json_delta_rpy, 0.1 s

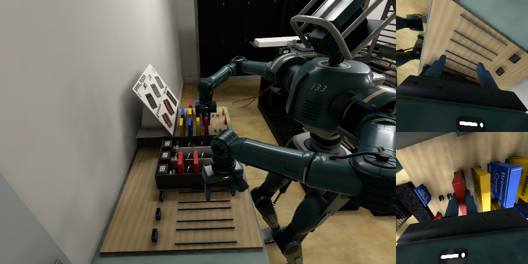R 402 -350 90, 0 0 -100, 97 -22 0, 16. L 497 186 148, 3 -6 -100, 100 4 3, 72. Base. Camera 640 605 678, -16 -82 -55, -97 22 -5

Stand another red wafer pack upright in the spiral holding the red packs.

{"right": {"position": {"x": 0.0, "y": 0.1, "z": 5.3}, "grip": 0.11}, "left": {"grip": 0.65}}
